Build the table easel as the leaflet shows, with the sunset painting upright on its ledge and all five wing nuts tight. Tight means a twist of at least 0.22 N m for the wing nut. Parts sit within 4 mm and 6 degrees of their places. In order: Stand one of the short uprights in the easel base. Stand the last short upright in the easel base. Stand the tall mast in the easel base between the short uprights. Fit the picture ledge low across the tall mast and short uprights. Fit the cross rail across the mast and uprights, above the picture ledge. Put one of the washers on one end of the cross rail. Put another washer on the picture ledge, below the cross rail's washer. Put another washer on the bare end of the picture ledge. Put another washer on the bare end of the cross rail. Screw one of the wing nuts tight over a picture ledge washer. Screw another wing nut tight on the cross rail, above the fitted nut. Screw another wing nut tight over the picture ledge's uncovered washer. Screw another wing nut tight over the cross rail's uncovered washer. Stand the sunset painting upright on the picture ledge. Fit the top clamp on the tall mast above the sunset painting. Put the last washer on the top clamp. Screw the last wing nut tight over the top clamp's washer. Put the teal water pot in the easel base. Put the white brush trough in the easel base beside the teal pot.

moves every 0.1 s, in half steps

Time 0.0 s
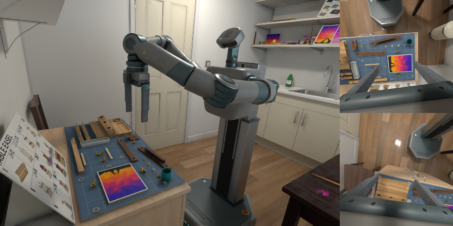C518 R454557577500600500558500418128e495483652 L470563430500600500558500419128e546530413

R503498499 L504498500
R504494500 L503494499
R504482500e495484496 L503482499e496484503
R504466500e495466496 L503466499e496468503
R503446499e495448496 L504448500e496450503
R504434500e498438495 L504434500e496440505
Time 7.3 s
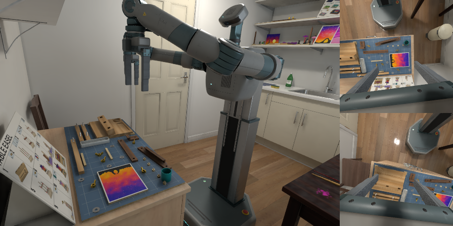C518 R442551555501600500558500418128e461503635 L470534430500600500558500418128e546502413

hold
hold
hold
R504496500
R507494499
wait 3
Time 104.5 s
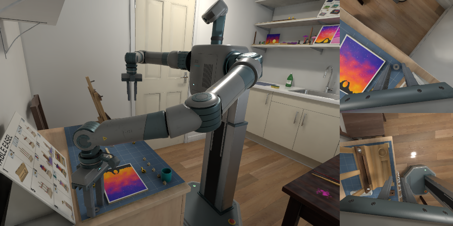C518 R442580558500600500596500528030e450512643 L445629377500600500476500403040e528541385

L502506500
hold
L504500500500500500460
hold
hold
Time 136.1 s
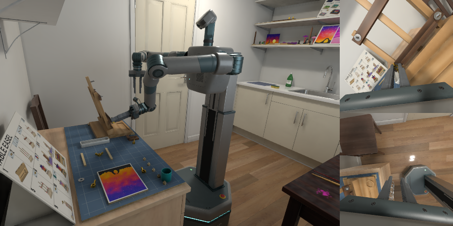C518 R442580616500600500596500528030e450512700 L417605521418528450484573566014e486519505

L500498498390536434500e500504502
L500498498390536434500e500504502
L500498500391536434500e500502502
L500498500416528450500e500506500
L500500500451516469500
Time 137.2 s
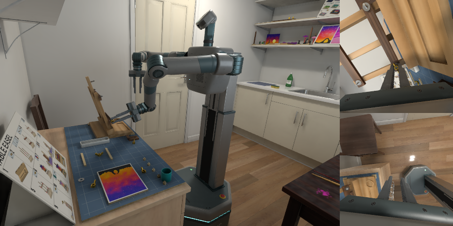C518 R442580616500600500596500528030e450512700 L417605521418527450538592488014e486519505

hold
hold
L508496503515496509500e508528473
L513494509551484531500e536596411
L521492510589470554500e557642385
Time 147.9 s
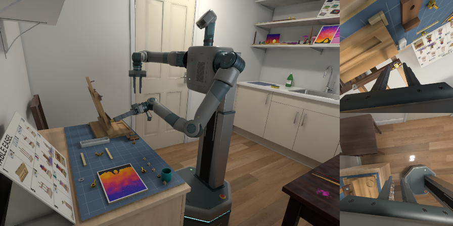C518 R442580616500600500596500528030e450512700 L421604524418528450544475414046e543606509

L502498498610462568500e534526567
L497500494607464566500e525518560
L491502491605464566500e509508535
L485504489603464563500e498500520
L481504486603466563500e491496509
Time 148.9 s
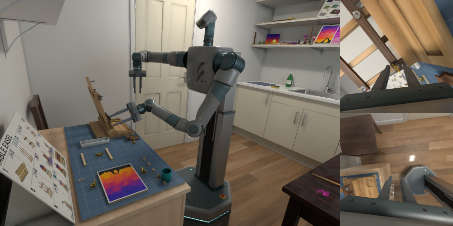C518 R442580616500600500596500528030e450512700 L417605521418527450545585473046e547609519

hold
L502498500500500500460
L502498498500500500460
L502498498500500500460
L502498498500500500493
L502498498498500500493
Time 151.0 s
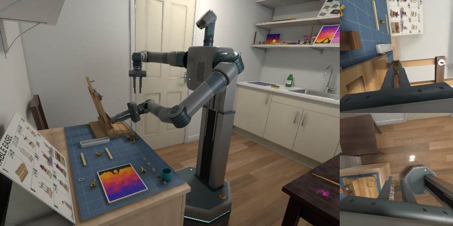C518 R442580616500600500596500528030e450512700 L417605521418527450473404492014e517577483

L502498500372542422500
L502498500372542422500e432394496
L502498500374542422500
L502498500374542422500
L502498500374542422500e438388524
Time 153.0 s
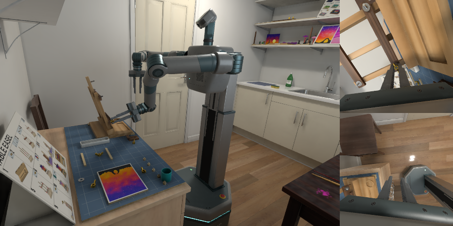C518 R442580616500600500596500528030e450511700 L417605521418527450538592488014e486519505

hold
hold
hold
L502498500502500502500
L506498505530490519500e517554445
L511496507569478540500e544618392
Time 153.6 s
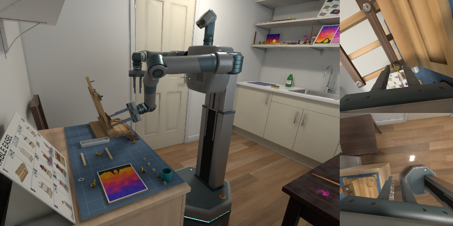C518 R442580616500600500596500528030e450511700 L416605521417527451536593491046e486520504

L520494506603466562500e562652375
L524488502618460573500e565646401
L524488504624456577500e564630432
L521490508625456580500e562622453
L514492505625456580500
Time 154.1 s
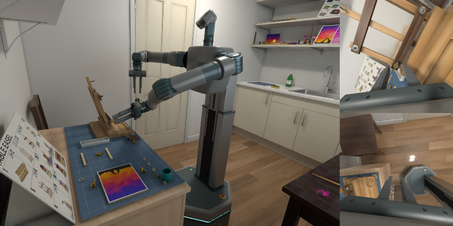C518 R442580616500600500596500528030e450512700 L420604523418529450487574565046e499547484

L508496501625456580500
L504496496627458580500
L504498496627458580500
L504498496627458582500e572608508
L504498498625456580500
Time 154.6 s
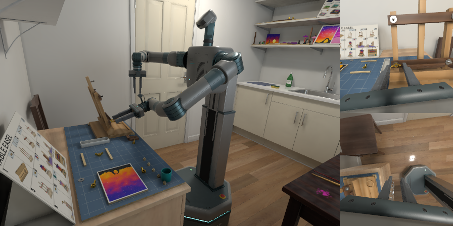C518 R442580616500600500596500528030e450512700 L421604524418529451445481581046e513570481

L502498498625456580500
L502498498626456578500e571596539
L504498496625456580500
L504498498625456580500e568584550
L504498498625458580500
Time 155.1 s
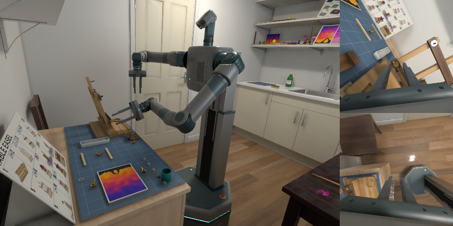C518 R442580616500600500596500528030e450512700 L421604524418528450463408509046e527590489

L504498498626458578500
L504498498626458578500e562566572
L504498500626458578500
L502498500626456578500e555552581
L504498498626456578500
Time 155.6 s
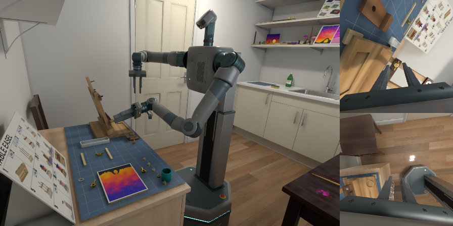C518 R442580616500600500596500528030e450512700 L421604524418528450521434428046e540604504

L502498498622458575500
L504498498614462571500e545534584
L502500498608464568500e532522567
L496500496605464566500e516510544
L489502491605464566500e503502528
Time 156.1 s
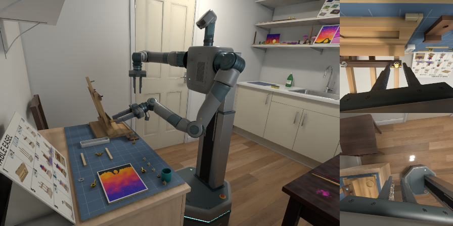C518 R442580616500600500596500528030e450512700 L421604523418528450556523420046e548610519

L483504488605464564500e491496509
L481506484603466563500e486494499
L483504486587472554500e486494499
L489500491557482535500e492496501
Le494498503
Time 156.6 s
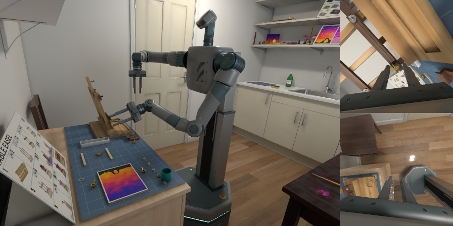C518 R442580616500600500596500528030e450512700 L417605521418527450546583469046e547610521

hold
hold
hold
L504498500500500500460
L504498500500500500460
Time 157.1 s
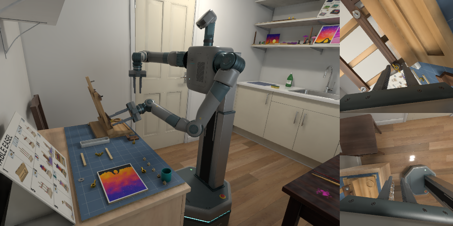C518 R442580616500600500596500528030e450512700 L417605521418527450545585473026e547610521

L504498500500500500460
L502498500500500500493
L502498500496502498493
L502498500464512479493
L502498500426526455500e471480439
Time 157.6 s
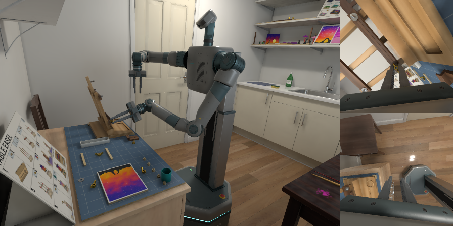C518 R442580616500600500596500528030e450512700 L417605521418527450548580464014e547609520

L502498498393536436500
L502498498378540427500e450460405
L502498498374542424500
L502498498372542424500e442448410
L502498498374542424500
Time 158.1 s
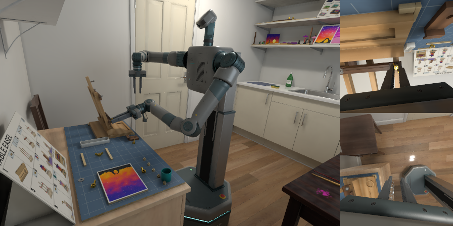C518 R442580616500600500596500528030e450512700 L417605521418527450550495414014e538602503

L502498498372542424500e439434422
L502498498374542422500
L502498498372542422500e434422434
L502498498374542422500
L502498498372544424500e430412450
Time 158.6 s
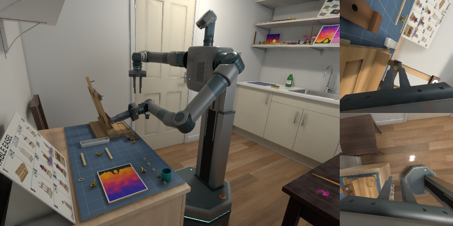C518 R442580616500600500596500528030e450512700 L417605521418527450500412452014e525588489

L502498498374544422500
L502498498372544422500
L502498500374542422500e432402476
L502498500374542424500
L502498500374542424500e430392494
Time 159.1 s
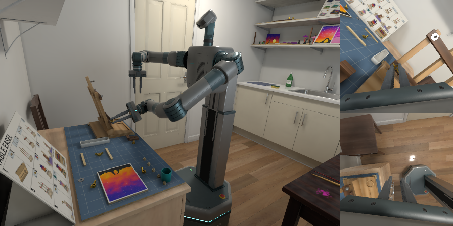C518 R442580616500600500596500528030e450512700 L417605521418527450450424542014e512569482

L502498500374542422500
L502498500374542422500
L502500498374542422500e436388524
L502500500374542422500
L502500498374542422500
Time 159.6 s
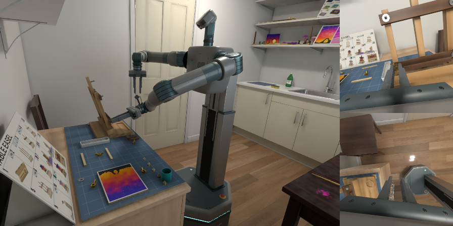C518 R442580616500600500596500528030e450512700 L416605521418527450453518587014e498547484

L502500498374542422500
L502500498374542422500
L502500500374542422500
L502498500374542422500
L502498498380540425500
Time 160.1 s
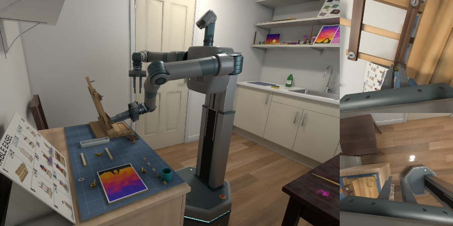C518 R442580616500600500596500528030e450512700 L416605521417527450507592538014e489527497

L502498498386538429500e478436568
L502498498409530444500
L502498500443518465500
hold
hold
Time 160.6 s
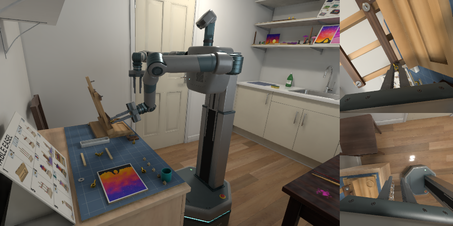C518 R442580616500600500596500528030e450512700 L416605521418527450538592488014e486517508

hold
hold
L502498500502500500532
hold
hold
hold
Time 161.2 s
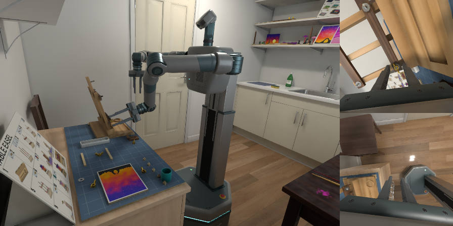C518 R442580616500600500596500528030e450512700 L416605521418528450538592488046e486517508

L504498500506498505500e503516486
L508498505538488524500e523572424
L513496507574476545500e547630378
L520494504605464564500e560648373
L524488502620458575500
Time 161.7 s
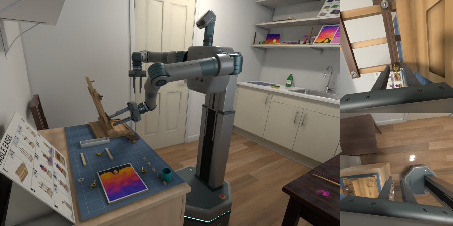C518 R442580616500600500596500528030e450512700 L418605523418529450521595522046e491531493

L522488504623456579500
L519490508625458580500
L512492505625458580500
L508496501627458580500
L504496498627456580500
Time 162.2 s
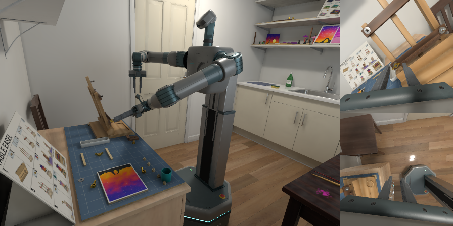C518 R442580616500600500596500528030e450512700 L421604524418529450462539584046e503555482

L504498498627456580500
L502498498625456580500e570608508
L502498498625456582500
L502498500625456582500
L504498498625458580500e569596534
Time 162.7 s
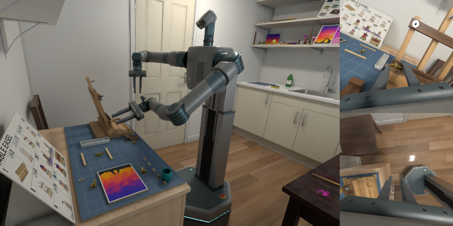C518 R442580616500600500596500528030e450512700 L420604524418528450444439557046e517578484

L504498498625458580500
L504496498625458580500e566582546
L504498500626458578500
L502498500626458578500
L504498498626458578500e564568572
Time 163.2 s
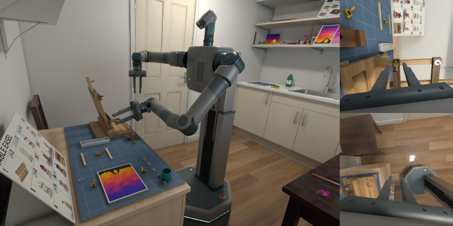C518 R442580616500600500596500528030e450512700 L421604524418528450487406468046e532595493

L504498498626456578500
L504498498626456578500e555554579
L504498498626458578500
L502498500620460575500e549542583
L502498498614462571500e543534580
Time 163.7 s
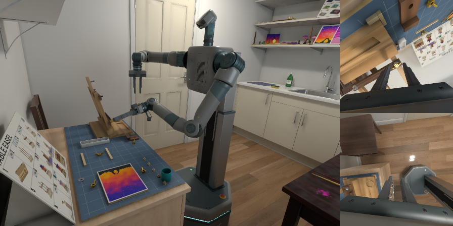C518 R442580616500600500596500528030e450512700 L421604523418528451543473414046e544607510

L500498498608462568500e530522567
L495502493607464566500e519514554
L489502491605464564500e507504535
L483504486603464563500e495498516
L481506486601466561500e489496509
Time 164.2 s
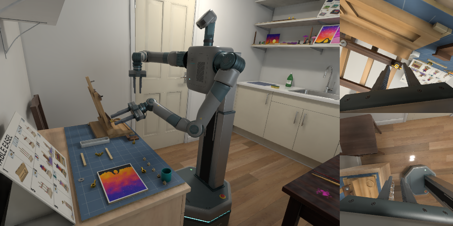C518 R442580616500600500596500528030e450512700 L419604522418528450556558440046e548610520

L485504487582472550500e491496507
L491502493551484531500e495498508
Le498498504
hold
hold
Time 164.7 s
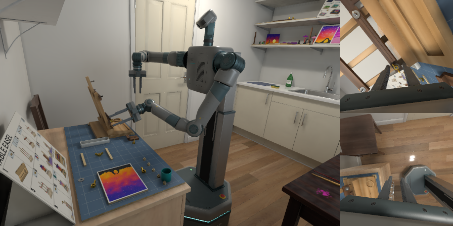C518 R442580616500600500596500528030e450512700 L416605521418528450545585473046e547609521

hold
L502496498500500500460
L502496498500500500460
L504496498500500502468
L504498500
L504498500490502495500
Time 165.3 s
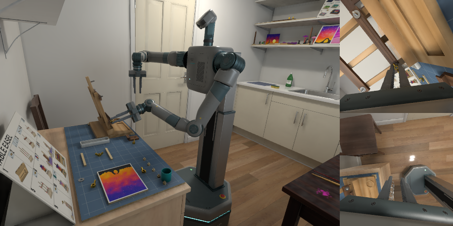C518 R442580616500600500596500528030e450512700 L416605521418527450545585473014e547610521

L502498500460512476500
L502498500424524455500e469482441
L502498498399534439500
L502498498388538432500e454464409
L502498498386538429500
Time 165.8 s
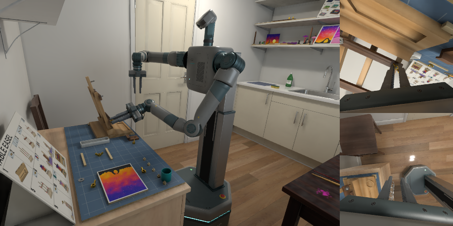C518 R442580616500600500596500528030e450512700 L416605521418527450557546432014e542606510

L502498498384538429500e449452419
L502498498384538429500
L502498498384540429500e444442427
L502498498384540429500
L502498498384540431500e441432436
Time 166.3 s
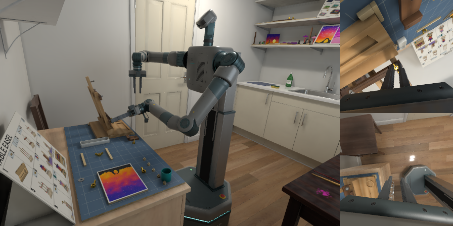C518 R442580616500600500596500528030e450512700 L416605521418528450534454418014e532596495

L502498498386540431500
L502498498386538431500e438424448
L502498498384538429500
L502498500384538429500
L502498500384540429500e436414470
